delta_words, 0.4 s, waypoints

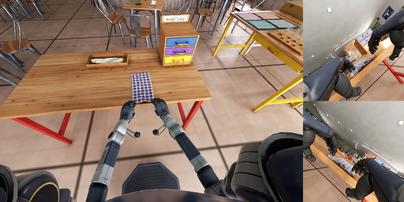R 21 651 417, -31 69 65, -30 -72 63, 54, tips 15 12 124, 21 81 125, 4 82 125, -13 82 122, -27 84 109. L -115 652 399, 17 70 70, -17 72 -68, 54, tips 15 -13 124, 21 -82 125, 4 -82 125, -13 -82 122, -28 -84 109. Base. Head -6 54. Camera 661, 0 81 58, 100 0 0

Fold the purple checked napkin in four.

R left 5 down 3 away 43 tipaway 0 open 1t500500500i500500500m500500500r500500500l500500500 L left 4 down 3 away 40 tipaway 0 open 1t500499500i500500500m500500500r500501500l500501500 B500500500
